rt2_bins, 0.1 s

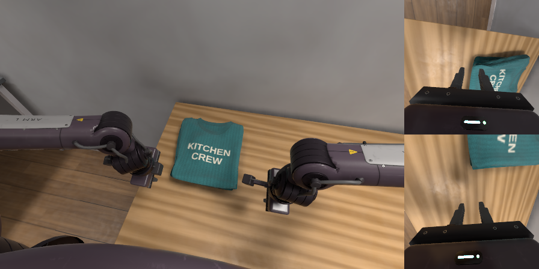R 385 -143 991, 30 0 -96, 96 1 30, 34. L 382 228 991, 29 0 -96, 96 1 29, 34. Base. Head 12 52. Camera 130 16 1567, 61 12 -79, 20 -98 0

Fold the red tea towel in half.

0 128 129 128 128 128 128 177 128 129 128 128 128 128 177 128 126 128 128 128
